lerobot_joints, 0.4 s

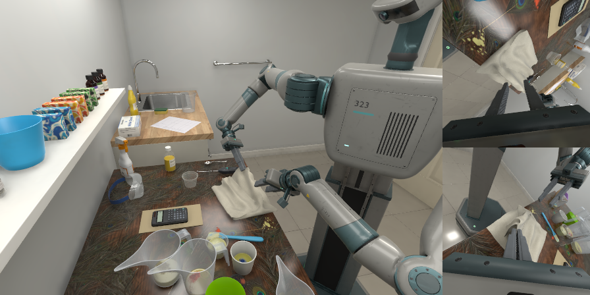R joints 91 146 -135 106 133 -69 -162, 14 -482 892, 39 70 -60, 89 -12 44, 3. L joints 49 -8 -98 115 51 -55 142, 141 -321 930, -38 -66 -65, 47 -74 48, 42. Torso joints 796. Camera 862 -38 1508, -73 -50 -46, -56 83 0
{"right_j1.pos": 90.5, "right_j2.pos": 145.8, "right_j3.pos": -135.3, "right_j4.pos": 105.8, "right_j5.pos": 132.9, "right_j6.pos": -68.6, "right_j7.pos": -161.7, "right_grip.pos": 2, "left_j1.pos": 49.3, "left_j2.pos": -7.7, "left_j3.pos": -98.5, "left_j4.pos": 115.0, "left_j5.pos": 51.0, "left_j6.pos": -54.6, "left_j7.pos": 141.7, "left_grip.pos": 33, "t1.pos": 796.2}

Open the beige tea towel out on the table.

{"right_j1.pos": 90.5, "right_j2.pos": 145.8, "right_j3.pos": -135.3, "right_j4.pos": 105.7, "right_j5.pos": 132.9, "right_j6.pos": -68.7, "right_j7.pos": -161.8, "right_grip.pos": 3, "left_j1.pos": 53.6, "left_j2.pos": -5.0, "left_j3.pos": -105.0, "left_j4.pos": 119.7, "left_j5.pos": 46.7, "left_j6.pos": -50.5, "left_j7.pos": 130.1, "left_grip.pos": 34, "t1.pos": 795.9}
